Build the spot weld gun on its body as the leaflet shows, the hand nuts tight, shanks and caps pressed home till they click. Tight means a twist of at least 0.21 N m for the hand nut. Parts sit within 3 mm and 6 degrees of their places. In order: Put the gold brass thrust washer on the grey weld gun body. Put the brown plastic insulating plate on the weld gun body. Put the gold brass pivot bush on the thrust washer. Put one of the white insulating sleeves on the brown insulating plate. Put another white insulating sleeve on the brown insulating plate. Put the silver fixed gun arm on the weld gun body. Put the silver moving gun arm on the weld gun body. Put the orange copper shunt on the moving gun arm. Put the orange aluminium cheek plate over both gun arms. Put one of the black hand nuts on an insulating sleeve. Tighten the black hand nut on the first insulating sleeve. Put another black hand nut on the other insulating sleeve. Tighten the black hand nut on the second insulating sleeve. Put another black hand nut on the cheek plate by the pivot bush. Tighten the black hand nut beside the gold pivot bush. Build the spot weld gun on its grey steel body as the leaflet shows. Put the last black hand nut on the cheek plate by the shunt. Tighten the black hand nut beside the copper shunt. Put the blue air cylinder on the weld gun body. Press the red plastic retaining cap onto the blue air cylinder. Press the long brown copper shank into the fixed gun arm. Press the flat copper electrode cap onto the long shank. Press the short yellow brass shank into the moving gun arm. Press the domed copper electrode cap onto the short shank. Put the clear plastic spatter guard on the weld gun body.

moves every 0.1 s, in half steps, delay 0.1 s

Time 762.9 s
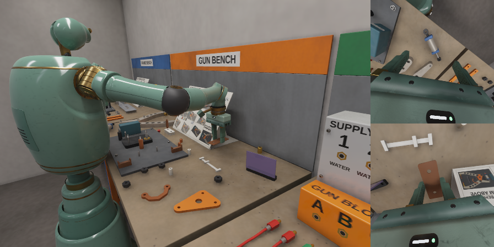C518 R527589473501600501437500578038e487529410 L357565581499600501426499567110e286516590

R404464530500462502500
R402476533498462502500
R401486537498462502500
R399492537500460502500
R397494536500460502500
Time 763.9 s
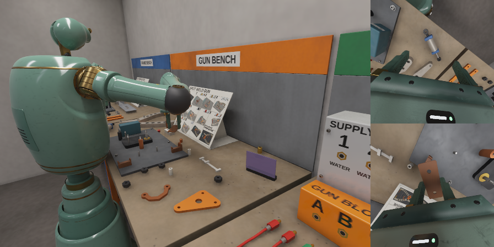C518 R474580490501600500402501517038e490533421 L357565581499600501426499567110e286516590

R400494533500462502500
R397494535500462500500
R397496535500462500500e504524604
R397496535500462502500e494522613
R397496535500462502500
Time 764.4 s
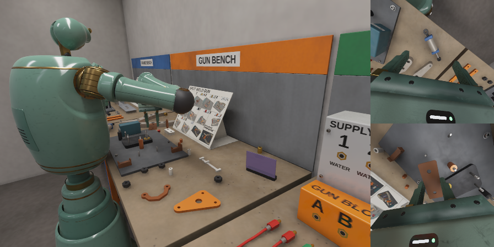C518 R447579500501600499402501482038e491539448 L357565581499600501426499567110e286516590

R399496535502464502500
R401500535502466502500
R404506531500474502500e456514613
R412514529500484500500e451522595
R438524521502492502500e458528558
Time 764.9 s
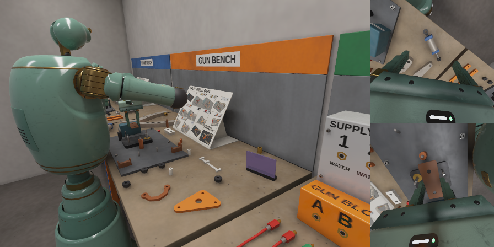C518 R420580508501600499411501454038e482541479 L357565581499600501426498567110e286516590

R466532513502496502500e475536520
R487536504e484540498
R496532501e490534488
R500520498
R500506498
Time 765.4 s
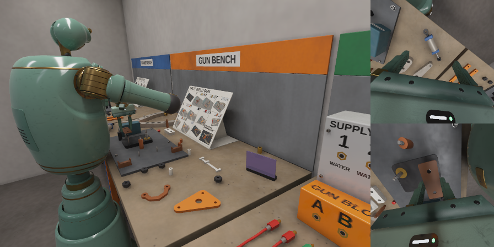C518 R414588511500600500412500452038e477550480 L357564581499600501426499567110e286516590

hold
hold
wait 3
R498500500
R496502497
R494504497498502500500
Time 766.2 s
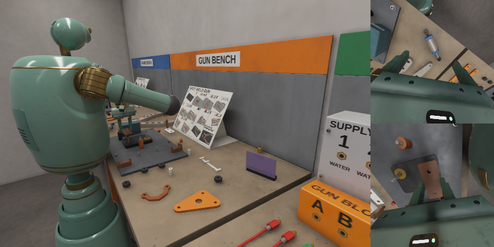C518 R413589511500600500412500452038e477550480 L357565581499600501426499567110e286516590

hold
R498504500
R500508500
R500510498
R500510498
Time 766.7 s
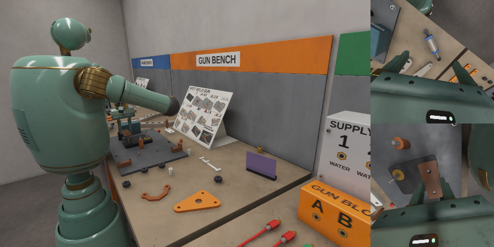C518 R413590511500600499412500452038e477551480 L357565581499600501426499567110e286516590

R500512498
R498512498500500500500
R498510500
R498510500
R498510500
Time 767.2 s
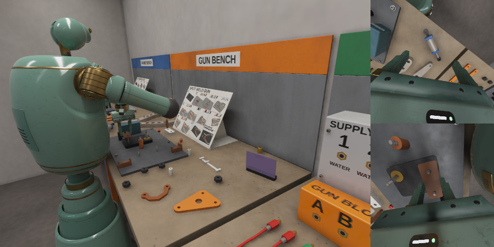C518 R413593511501600499412500452038e476553479 L357565581499600501426499567110e286516590

R500510498
R500510498
R500512500
R500510500e493518491
R500510500
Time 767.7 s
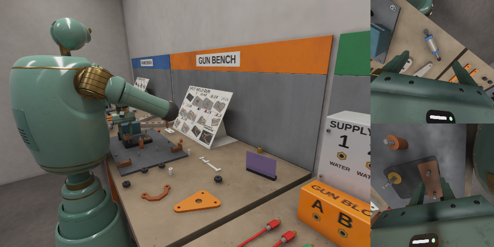C518 R413596510501600499412500452038e475557476 L357565581499600501426499567110e286516590

R500510500
R500510500
R500508500
R500508500
R498510500
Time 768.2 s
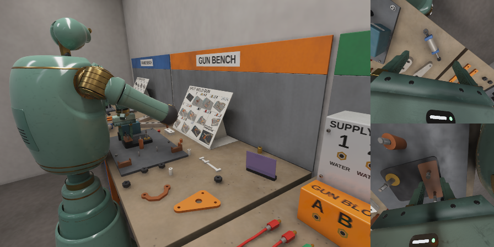C518 R413599511501600499412500452038e474559475 L357565581499600501426499567110e286516590

R498510498
R498510498
R500510498
R500510498
R500510498
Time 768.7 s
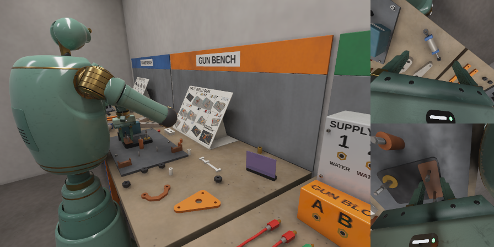C518 R413602510501600499412500452038e473562473 L357565581499600501426499567110e286516590

R498508498
hold
hold
R500500500500500500500
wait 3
R500500500500500500514
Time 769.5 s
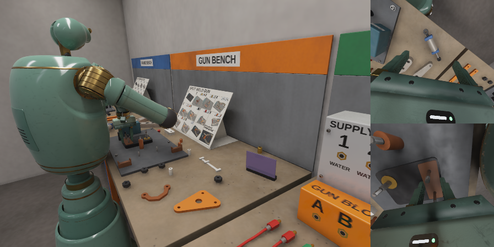C518 R413602510501600500412500452038e473562472 L357565581499600501426499567110e286516590

R500500500500500500512
hold
hold
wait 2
R498474500
R500446500500502498500
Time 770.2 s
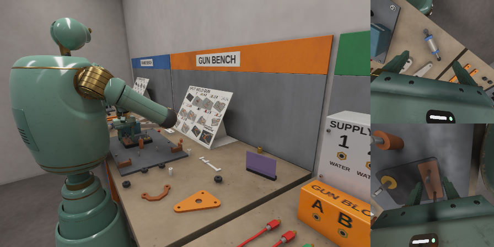C518 R413602511501600499412500452050e473562472 L357565581499600501426499567110e286516590

R508422501500506498500e526426541
R520408501500510498494e531410533
R539404498501514496500e541400512
R557410495503520494500e545400485
R577424490503528494500e548416451
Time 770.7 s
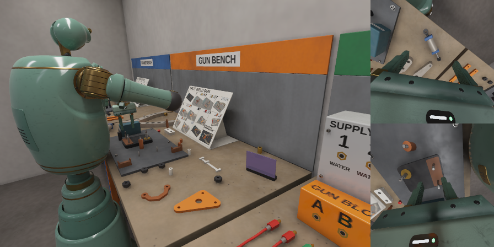C518 R419580511503600501408503460044e483537479 L357565581499600501426499567110e286516590

R589440488503532492500e545432430
R601460486504532490500e542456411
R609476487506532491500e534476400
R613490487505532493500e524494397
R615498490505532493500e516504401
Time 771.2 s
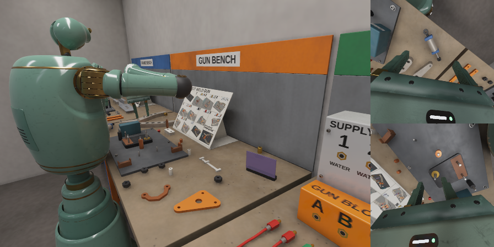C518 R445568508510599504401511488044e493527455 L357565581499600501426499567110e286516590

R615502490507532491500e506508410
R613502487507532491500e501510417
R612502483509532491500
R611502479509532491500
R613500475509532491500
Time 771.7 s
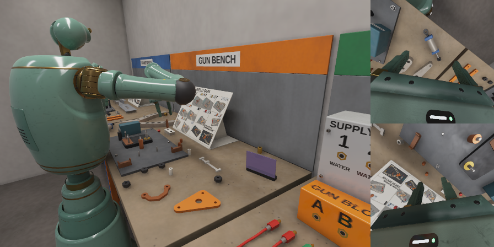C518 R475568504517598507403516518044e493529433 L357565581499600501426499567110e286516590

R614500473509532491500
R612500471511532492500
R610500469511532492500
R609500464511532492500
R607500462511532494500
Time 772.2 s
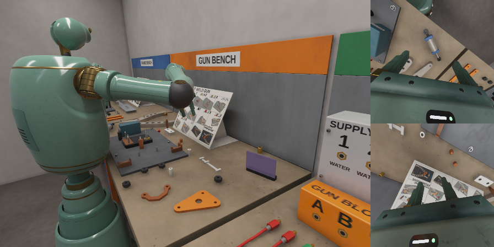C518 R504568497525596509414518547044e490528419 L357565581499600501426499567110e286516590

R606500458513530494500
R606502454513530492500
R605504450513530492500
R603504447515530494500
R603502447515530494500
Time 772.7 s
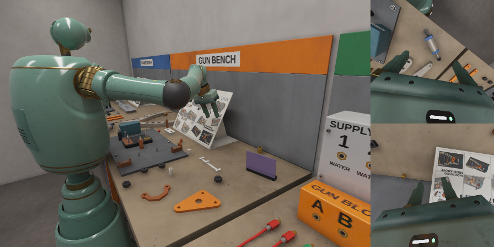C518 R532569486533594513431514571044e487526411 L357565581499600501426499567110e286516590

R603504449515530494500
R601512451515530494500
R597522452515530494500
R592540456513526494500
R585554459511522494500
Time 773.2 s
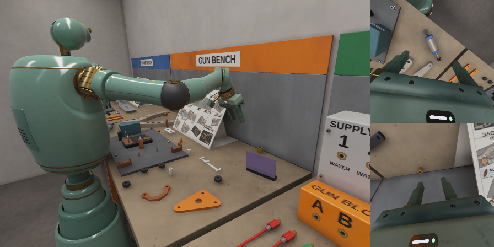C518 R559573474539591516453505588044e488528412 L357565581499600501426499567110e286516590

R568572466509518495500
R548582477507512495500
R528576488503506496500
R515562496
R508550499
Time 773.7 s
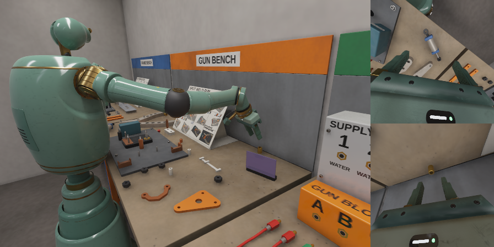C518 R573591468543589517463500593044e489536419 L357564581499600501426499567110e286516590

R506540499
R504522499
hold
hold
hold
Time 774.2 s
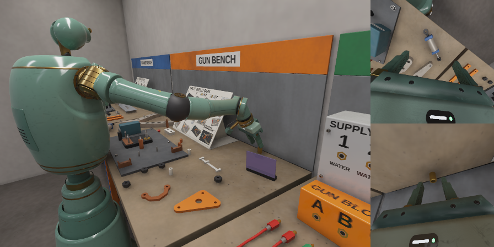C518 R574598468543589517464501593044e488539421 L357565581499600501426499567110e286516590

hold
R509512506
R520524511502500500500
R522532514
R519534509
R513526506
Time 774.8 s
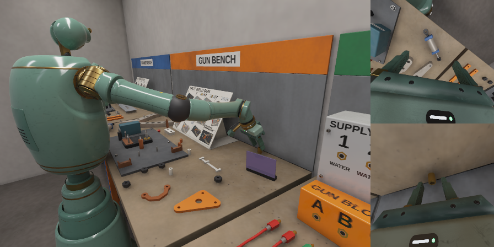C518 R578604470543589517463499593044e489543430 L357565581499600501426499567110e286516590

R508516503
R504508501
hold
hold
R498498500500500500460
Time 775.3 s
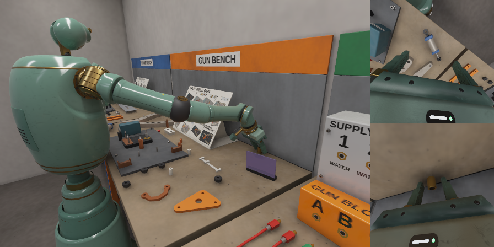C518 R579607471543588517464500593044e490544434 L357565581499600501426499567110e286516590

R498500500500500500460
R500500500500500500460
hold
R500498500500500500463
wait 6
R500496498
hold
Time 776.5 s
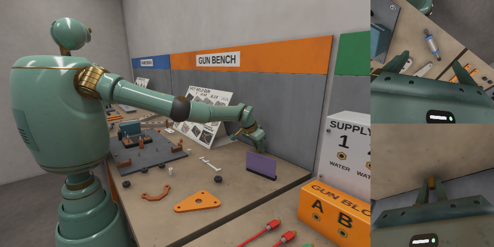C518 R579607471543589517464500593018e490543434 L357565581499600501426499567110e286516590

R498498500
hold
R498496500
R490476500
R473454502498498500500
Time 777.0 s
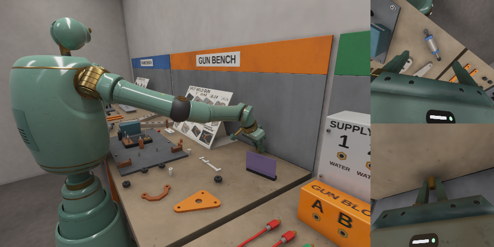C518 R579607471543588517464500593018e490543433 L357565581499600501426499567110e286516590

R441448501495488503500
R412456504491476507500
R392470505486464510500
R385480510484456512500
R386484519484450514500
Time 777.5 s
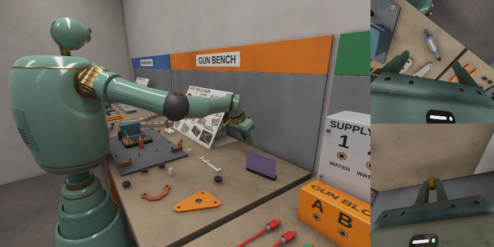C518 R562596472538591518449505586018e487536414 L357565581499600501426499567110e286516590

R387486525486446514500
R388488529488444514500
R390488531490444513500
R391486534490444513500
R391484538492442513500
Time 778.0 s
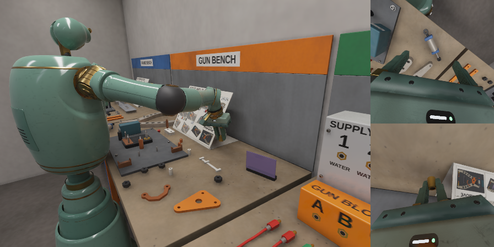C518 R529592479518596520412507547018e484529405 L357565581499600501426499567110e286516590

R394480542496442512500
R396480544498442512500
R396478544500444510500
R396478544502444510500
R394478546506442511500e510510524
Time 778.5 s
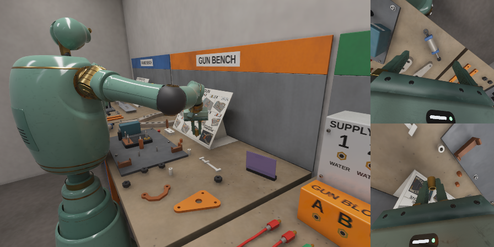C518 R501587490498598521400499497018e485531408 L357565581499600501426499567110e286516590

R391478548508442511500
R393478548511444510500
R394480546511444510500
R394480546515444508500
R394482546517446509500
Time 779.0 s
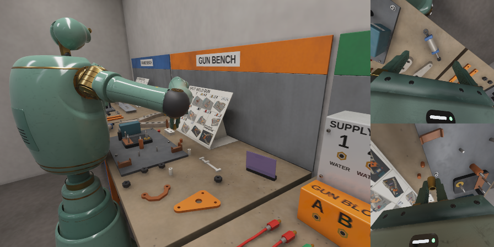C518 R472582503478595523416493447018e488536418 L357565581499600501426499567110e286516590

R396482544517448509500
R396484542517452509500
R400490543515464506500
R406500542512476504500
R433514530508486503500
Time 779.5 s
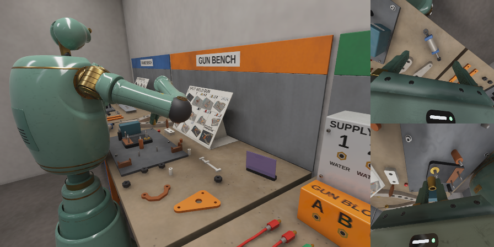C518 R447579513463590524443498418018e489544432 L357565581499600501426499567110e286516590

R463526516
R485532506
R496532501
R500520500
hold
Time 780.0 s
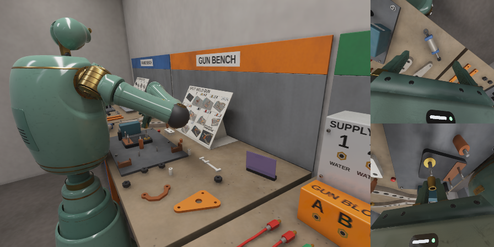C518 R437586518460589524448500415018e486552438 L357565581499600501426499567110e286516590

hold
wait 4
R498500500
R496500499
hold
R498500500
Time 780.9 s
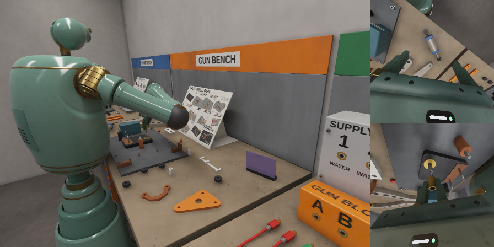C518 R437586518461589524448500415018e486552438 L357565581499600501426499567110e286516590

R498504500
R498508500
R498508500
R500510500
R500510500
